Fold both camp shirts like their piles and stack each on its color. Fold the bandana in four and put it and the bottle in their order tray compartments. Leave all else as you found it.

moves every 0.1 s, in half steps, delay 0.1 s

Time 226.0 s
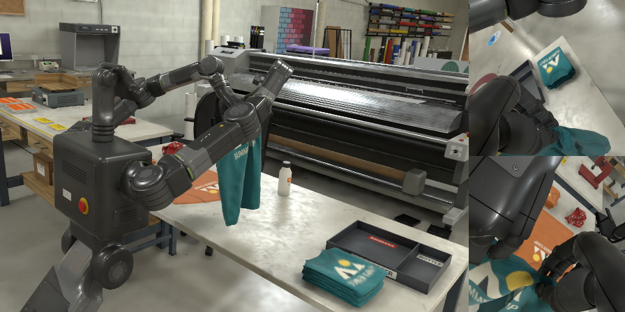C518 R521587627500600500429500570005t516541624i522561625m504561626r487556622l472557610e510571550 L500589604499600500424499565000t512462625i520449626m504449626r488453622l473451610e415570639

B502499500
B510495501
B523489502
B536482502
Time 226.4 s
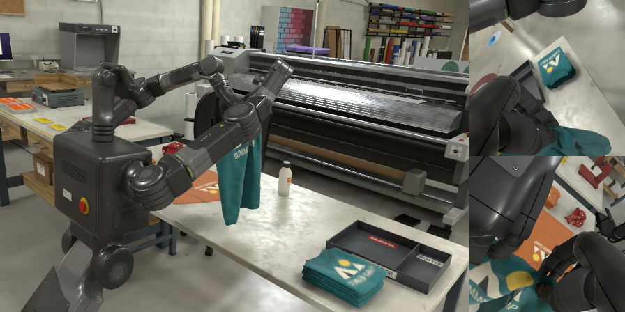C518 R522587628501600500429500570005t516541624i522561625m504561626r487556622l472557610e514572552 L501589605499600500424500565000t512462625i520449626m504449626r488453622l473451610e419570641

L513504505 B544478503
B546476503
B542478503
B533483502
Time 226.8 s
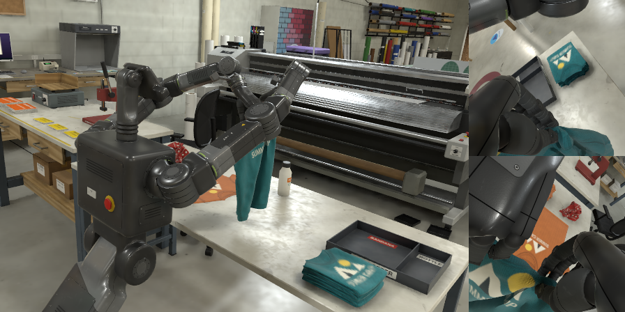C518 R543588637500600500428500570005t516541624i522561625m504561626r487556622l472557610e533572560 L522590614498600499423499564000t512462625i520449626m504449626r488453622l473451610e437570648

B520490502
hold
hold
hold
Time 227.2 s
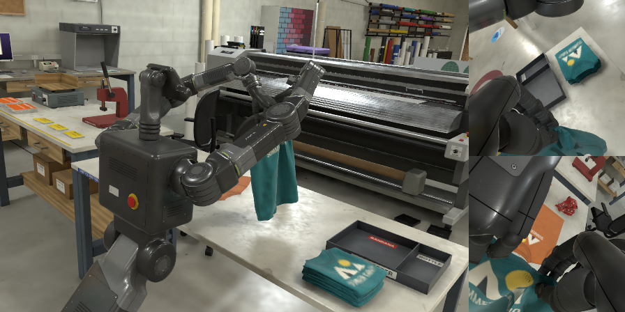C518 R549587639500600500428500569005t516541624i522561625m504561626r487556622l472557610e539571561 L528589616499600500423499564000t512462625i520449626m504449626r488453622l473451610e441570650

hold
hold
hold
hold
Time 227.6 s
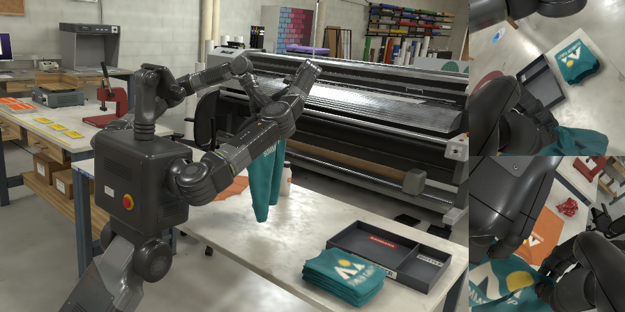C518 R548588639500600500428500569005t516541624i522561625m504561626r487556622l472557610e538572562 L528590616499600500423499564000t512462625i520449626m504449626r488453622l473451610e442570650

hold
hold
hold
hold
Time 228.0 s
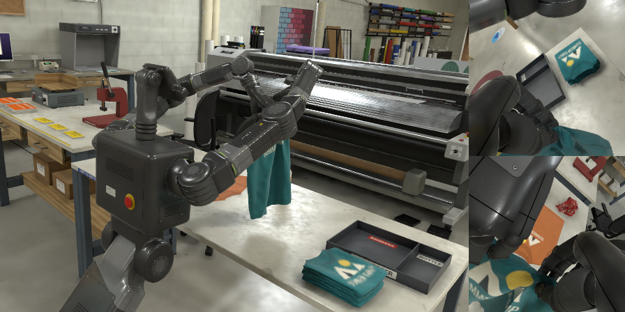C518 R548587639500600500428500569005t516541624i522561625m504561626r487556622l472557610e538571562 L528589616499600500423499564000t512462625i520449626m504449626r488453622l473451610e442570650

hold
hold
hold
hold
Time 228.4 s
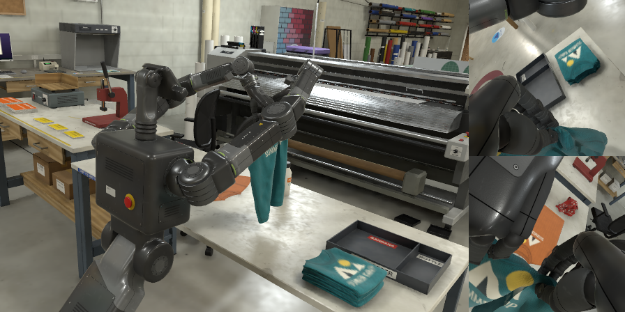C518 R548588639500600500428500569005t516541624i522561625m504561626r487556622l472557610e538572562 L528590616499600500423499564000t512462625i520449626m504449626r488453622l473451610e442570650

hold
hold
hold
hold
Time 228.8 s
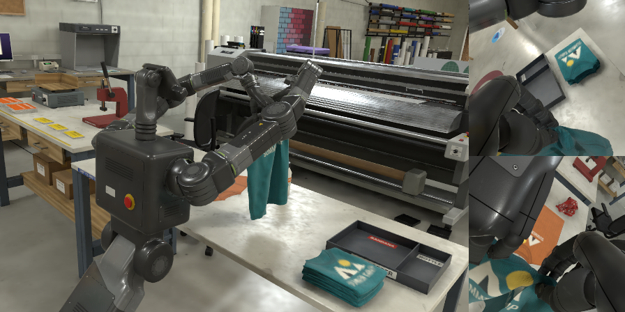C518 R548587639500600500428500569005t516541624i522561625m504561626r487556622l472557610e538571562 L528589616499600500423499564000t512462625i520449626m504449626r488453622l473451610e442570650

hold
hold
hold
hold
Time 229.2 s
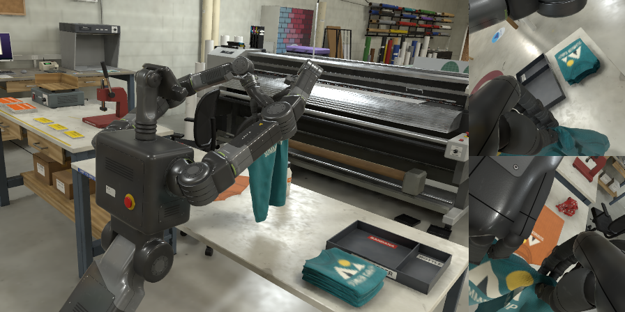C518 R548587639500600500428500569005t516541624i522561625m504561626r487556622l472557610e538571562 L528589616499600500423499564000t512462625i520449626m504449626r488453622l473451610e442570650

hold
hold
hold
hold
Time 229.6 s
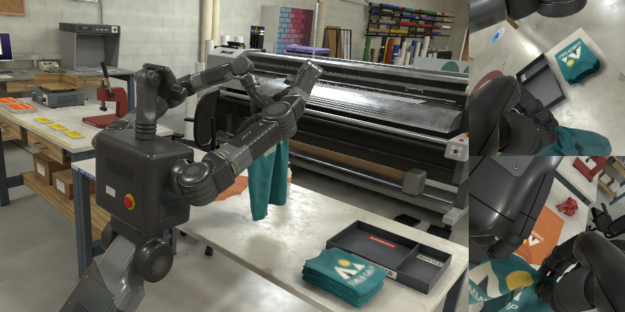C518 R548587639500600500428500569005t516541624i522561625m504561626r487556622l472557610e538571562 L528589616499600500423499564000t512462625i520449626m504449626r488453622l473451610e442570650

hold
hold
hold
hold
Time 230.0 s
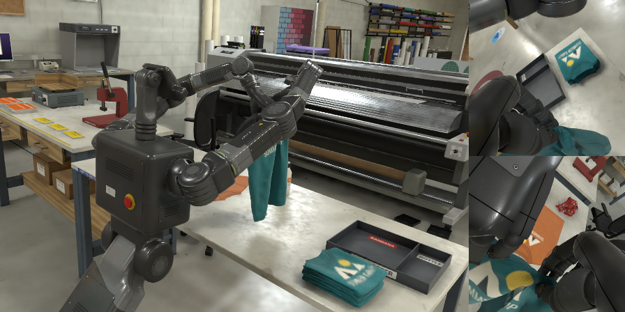C518 R548587639500600500428500569005t516541624i522561625m504561626r487556622l472557610e538571562 L528589616499600500423499564000t512462625i520449626m504449626r488453622l473451610e442570650

hold
hold
hold
hold
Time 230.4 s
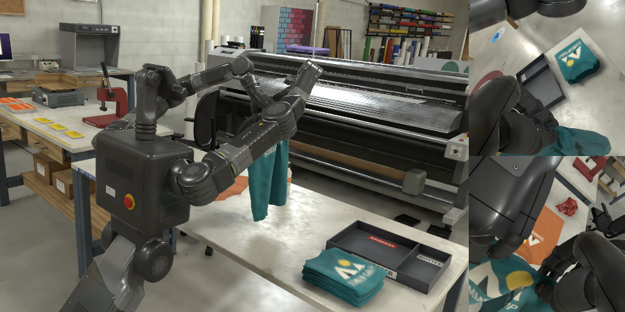C518 R548587639500600500428500569005t516541624i522561625m504561626r487556622l472557610e538571562 L528589616499600500423499564000t512462625i520449626m504449626r488453622l473451610e442570650

hold
hold
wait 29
R491498502 L490498504
R483500508 L483500508
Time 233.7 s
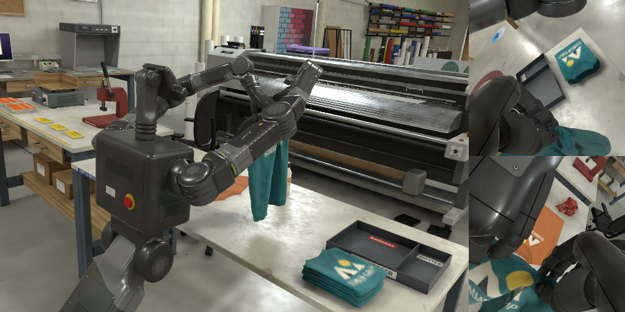C518 R548587639500600500428500569005t516541624i522561625m504561626r487556622l472557610e538571562 L528589616499600500423499564000t512462625i520449626m504449626r488453622l473451610e442570650

R471502516 L471500516
R465502521 L464500520
R459504524 L457500524
R456504527500502500500 L455500525
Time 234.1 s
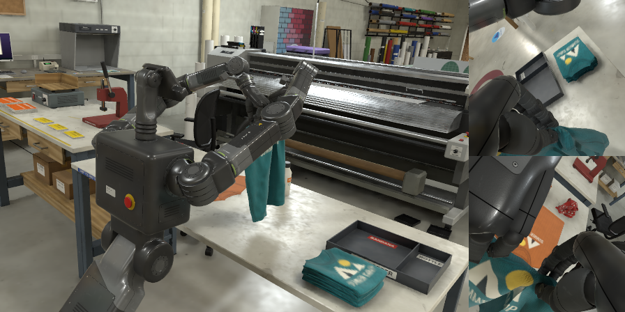C518 R543588643500600500428500569005t516541624i522561625m504561626r487556622l472557610e537572563 L522590620499600500423499564000t512462625i520449626m504449626r488453622l473451610e436571654

R456506527 L455500525500502500500
R458504525 L457500524e461506522
R458504525 L457502524e458506522
R458504525500502500500 L456502527e458506522
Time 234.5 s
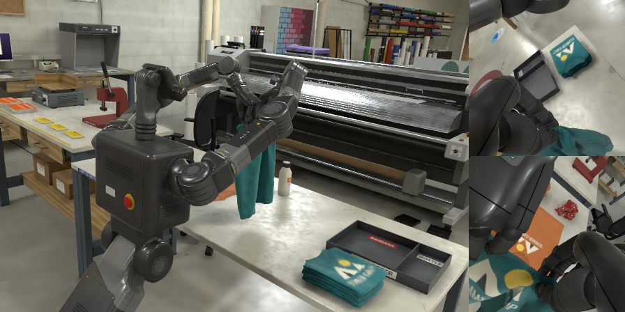C518 R535590648500600500429500570005t516541624i522561625m504561626r487556622l472557610e535572566 L514591625499600500424500565000t512462625i520449626m504449626r488453622l473451610e429573659

R456504527 L455502525
R458506525 L455502525
R456506527 L457504524
R458506525 L458506525
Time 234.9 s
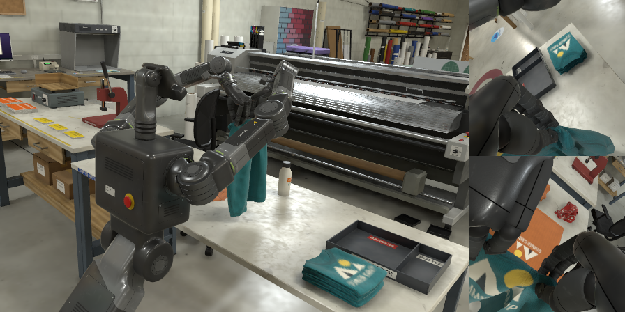C518 R527591654500600500429501571005t516541624i522561625m504561626r487556622l472557610e532572569 L505591630499600500424500565000t512462625i520449626m504449626r488453622l473451610e421575663

R456506527501500499500 L458506525
R458506525e474498522 L458508525
R458506525e471498521 L459508524e458512514
R459506524 L461510525e457512512
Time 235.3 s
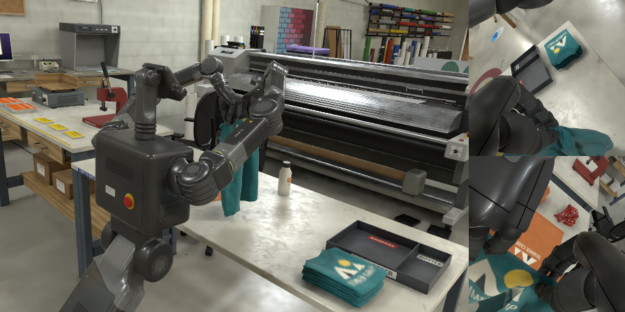C518 R519593659501600500429501571005t516541624i522561625m504561626r487556622l472557610e528572573 L497593635499600500424500565000t512462625i520449626m504449626r488453622l473451610e413578666

R459506524 L462506524e461510511
R465508521 L467508523e466514510
R472506517 L472506517
R481504509 L478504512
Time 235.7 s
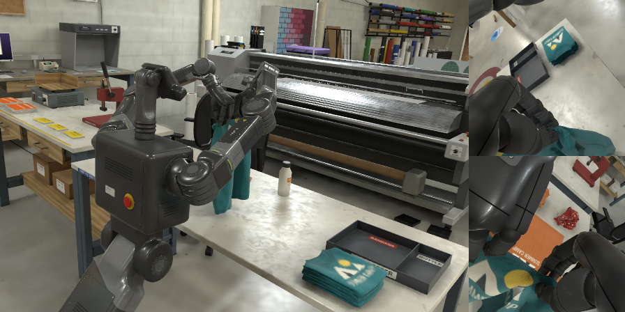C518 R512594664501600500429501571005t516541624i522561625m504561626r487556622l472557610e523573577 L491595640499600500424500565000t512462625i520449626m504449626r488453622l473451610e406580668

R491500502
hold
L502498496
hold
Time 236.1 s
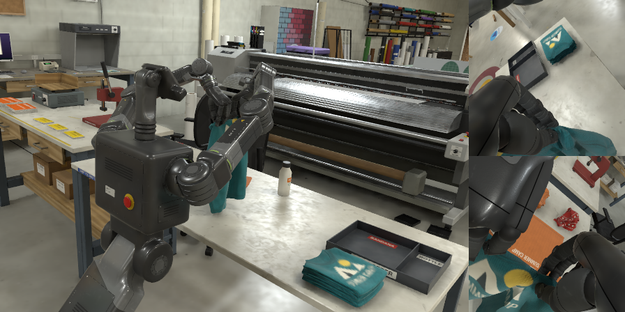C518 R511595665501600500429501571005t516541624i522561625m504561626r487556622l472557610e522573578 L489595641499600500424500565000t512462625i520449626m504449626r488453622l473451610e405580668

R499498496
hold
L499498496
L499498496
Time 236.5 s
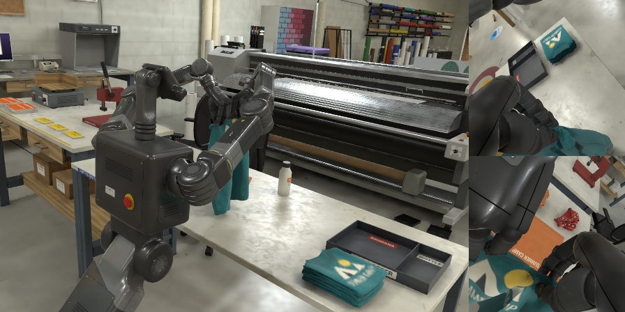C518 R511595665501600500429501571005t516541624i522561625m504561626r487556622l472557610e522573578 L489596641499600500424500565000t513462625i520449626m504449626r488453622l473451610e405580668

hold
hold
hold
hold
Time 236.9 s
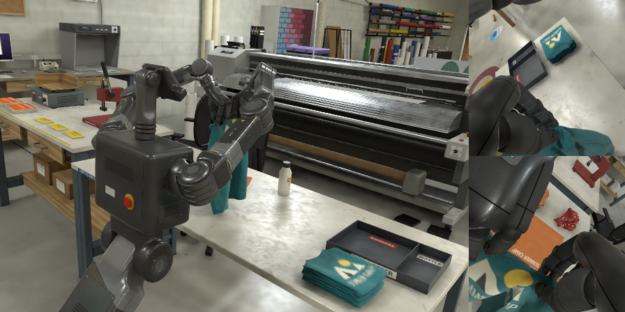C518 R511595665501600500429501571005t516541624i522561625m504561626r487556622l472557610e522573578 L489596641499600500424500565000t513462625i520449626m504449626r488453622l473451610e405580668

hold
hold
hold
R505502490 L505502490
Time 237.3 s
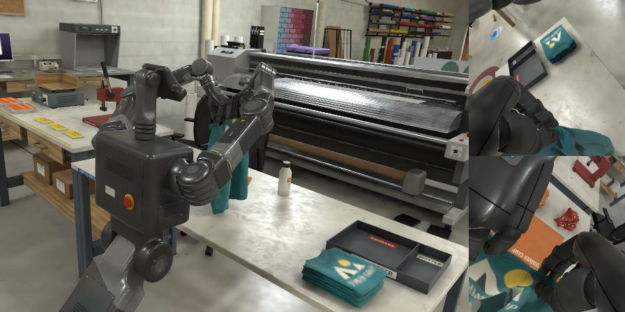C518 R511595665501600500429501571005t516541624i522561625m504561626r487556622l472557610e522573578 L489596641499600500424500565000t512462625i520449626m504449626r488453622l473451610e405581668

R511508485 L511510485
R519518477e542514478 L521520475
R524524470 L528526469
R530528464 L533530465499500499500
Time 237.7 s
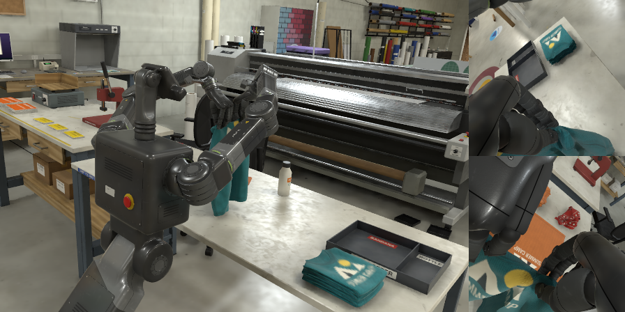C518 R513598662501600500429501571005t516541624i522561625m504561626r487556622l472557610e529575574 L492599638499600500424500565000t513462625i520449626m504449626r488453622l473451610e407581668

R534532463 L533536465
R533536465 L533538465
R532538467 L532538467
R534540469 L532538470
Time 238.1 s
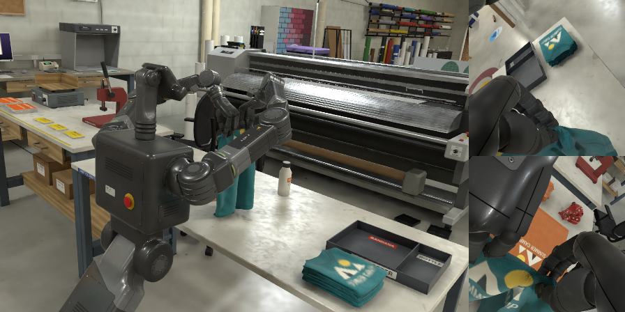C518 R520605656501600500429501571005t516541624i522561625m504561626r487556622l472557610e539579566 L499606632499600499424500565000t513462625i520449626m504449626r488453622l473451610e412583669

R535540470 L531538472e528506496
R534540472e530518470 L531538469
R535540470 L532540467
R532536470 L531538469
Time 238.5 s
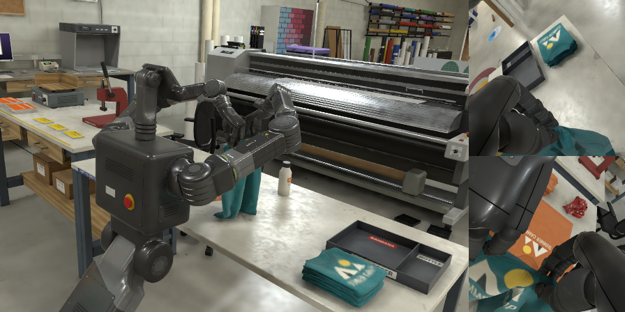C518 R527613651501600500429500571005t516541624i522561625m504561626r487556622l472557610e545582560 L505614626500600499424500565000t513462625i520449626m504449626r488453622l473451610e418585668

R531538469 L531540472
R534540469 L532540473
R535538470 L534540472
R535538470 L534538472
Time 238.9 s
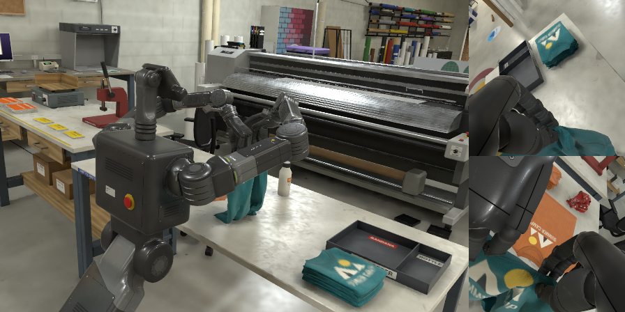C518 R534621645501600500429500571005t516541624i522561625m504561626r487556622l472557610e551587554 L512622621499600499424500565000t513462625i520449626m504449626r488453622l473451610e424588667

R535536470 L537536472
R537536469e520518471 L537538472e540508485
R535536467e517514471 L537538469
R534536469 L535538470
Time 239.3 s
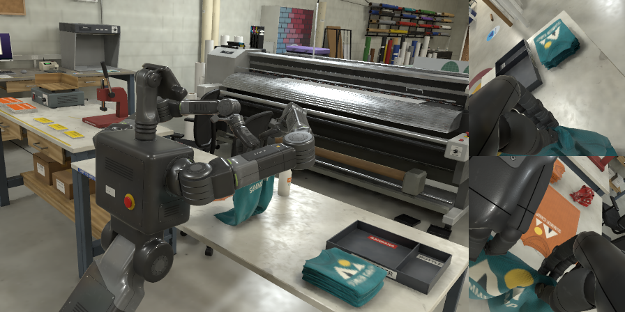C518 R541628640501600500429500571005t516541624i522561625m504561626r487556622l472557610e555591548 L519630616499600499424500565000t513462625i520449626m504449626r488453622l473451610e432589664

R532536470 L534538469
R532534470 L535534470
R532534470 L535534470
R534536469 L537534469
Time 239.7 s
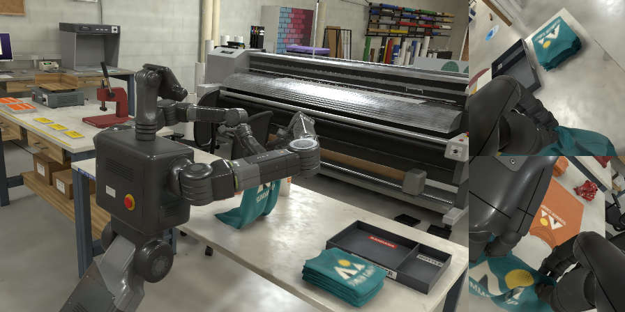C518 R548636634501600500429500571005t516541624i522561625m504561626r487556622l472557610e558595543 L527637610499600499424500565000t513462625i520449626m504449626r488453622l473451610e440593661

R534536469 L534536469e541510476
R532536470 L534534469e538510476
R532536470 L531532469501500499500
R531534472 L531532469
